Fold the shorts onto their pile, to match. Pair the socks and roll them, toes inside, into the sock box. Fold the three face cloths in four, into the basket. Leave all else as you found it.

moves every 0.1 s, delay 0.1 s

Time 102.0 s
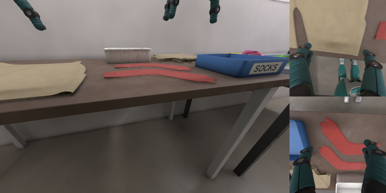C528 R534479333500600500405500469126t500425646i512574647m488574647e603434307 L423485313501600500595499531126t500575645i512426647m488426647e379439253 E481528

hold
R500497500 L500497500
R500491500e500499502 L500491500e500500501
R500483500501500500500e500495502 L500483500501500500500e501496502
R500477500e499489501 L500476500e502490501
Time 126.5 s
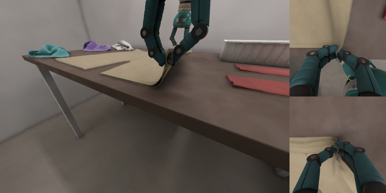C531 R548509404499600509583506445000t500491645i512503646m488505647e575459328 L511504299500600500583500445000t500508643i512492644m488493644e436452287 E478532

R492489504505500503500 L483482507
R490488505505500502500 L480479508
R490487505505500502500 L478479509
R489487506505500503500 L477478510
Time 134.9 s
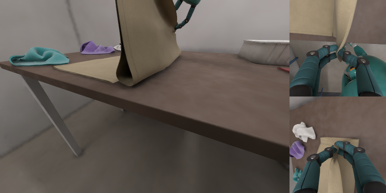C531 R543486399476587544584541466000t500491645i512503646m488504647e602451315 L494463300500600500590500456000t500508643i512492644m488493644e424415274 E478532

R506500493500498500500 L511499491500499500500 B512511494
R508500494 L512499492500499500500 B513511494
R507500495 L511500493500499500500 B513511494
R506500495500499500500 L510500493 B512511495
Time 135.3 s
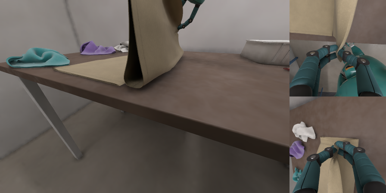C531 R546486397475586544585541467000t500491645i512503646m488504647e605450312 L499463296499600500591501458000t500508643i512492645m488493644e428414275 E478532

R507500495 L510499492500499500500 B511511495
R507500494500499500500 L511499492500498500500t500483491 B511510495
R507500495500499500500 L511500492 B512510494
R507500496500499500500 L510500494 B512509494
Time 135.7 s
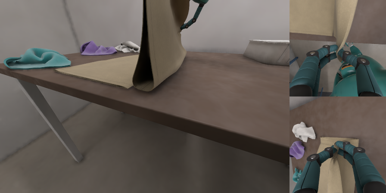C531 R549486394474586543586541469000t500491645i512503646m488504647e608449310 L503463293499600500591501460000t500508643i512492645m488493644e431413275 E478532

R506500496500499500500 L509500494500499500500e507495498 B511509495
R506500495500499500500 L509500494e507495498 B510509496
R506500495500499500500 L509500493500499500500 B509509496
R506500496500499500500 L509499494 B509508495
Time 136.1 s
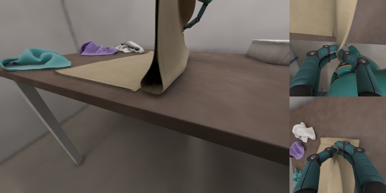C531 R552486392474586543586541470000t500491645i512503646m488504647e611448307 L507463290499600500592501460000t500508643i512492645m488493644e435411274 E478532

R506500496500499500500 L509499495 B509508495
R505500496500499500500 L509500495500499499500 B509508496
R504500496 L507500495 B508507496
R505499497500499500500 L506499495500499500500 B508507496
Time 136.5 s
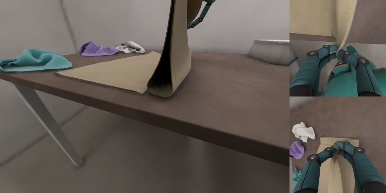C531 R554486390473586543586541471000t500491645i512503646m488504647e613446305 L511463288500600500592500462000t500508643i512492645m488493644e437411274 E478532

R505500497 L507500496 B507506497
R504500498 L507500496 B507506497
R504500498 L506500496500499500500 B506505497
R504500498500499500500 L505499497 B506505497
